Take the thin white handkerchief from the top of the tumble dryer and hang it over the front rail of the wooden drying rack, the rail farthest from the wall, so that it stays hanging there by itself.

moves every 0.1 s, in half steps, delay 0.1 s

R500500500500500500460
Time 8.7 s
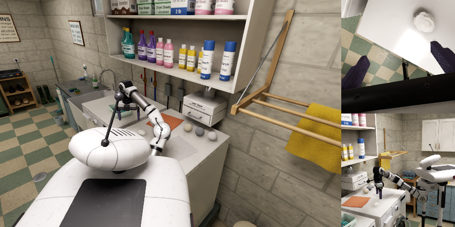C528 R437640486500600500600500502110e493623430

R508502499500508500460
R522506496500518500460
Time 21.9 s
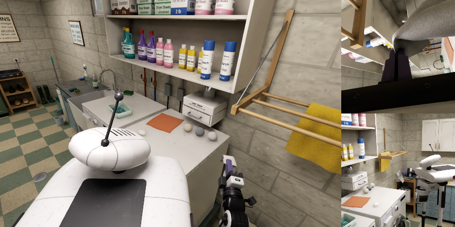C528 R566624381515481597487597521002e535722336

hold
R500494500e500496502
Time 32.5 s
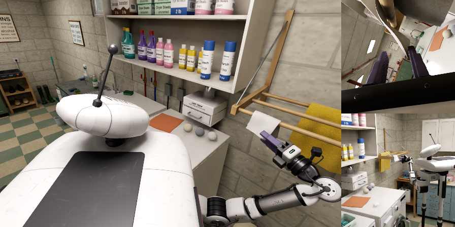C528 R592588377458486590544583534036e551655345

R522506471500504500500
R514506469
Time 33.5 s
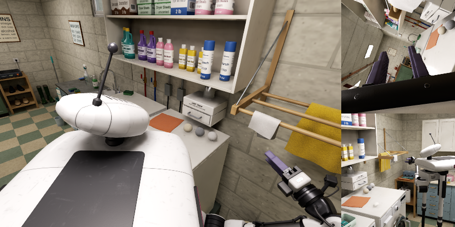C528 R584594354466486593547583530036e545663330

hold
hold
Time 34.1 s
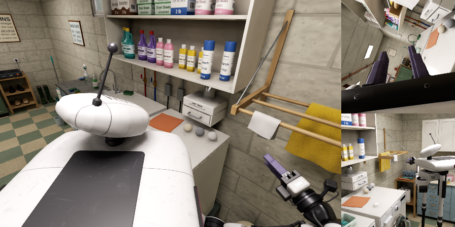C528 R584594353467486593547583530036e545664329

hold
hold
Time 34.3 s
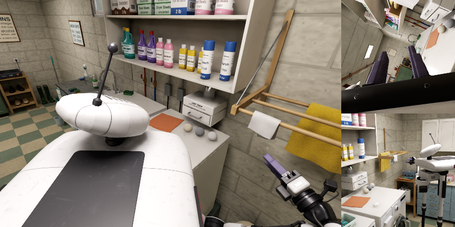C528 R584594353466486593547583530036e545664329

hold
hold
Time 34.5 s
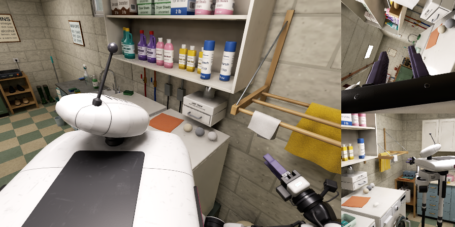C528 R584594353466486593547583530036e545664329

hold
hold
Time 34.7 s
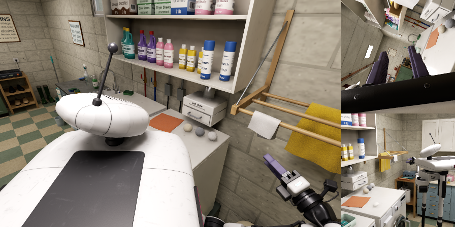C528 R584594353466486593547583530036e545664329

hold
hold
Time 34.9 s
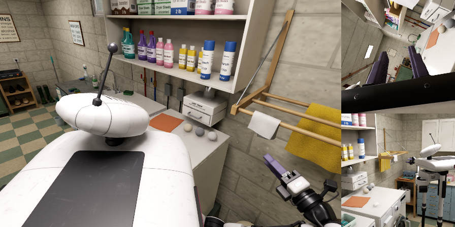C528 R584594353466486593547583530036e545664329

hold
hold
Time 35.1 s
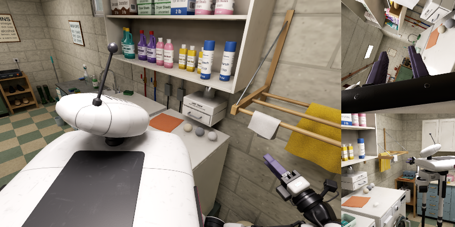C528 R584594353466486593547583530036e545664329

done
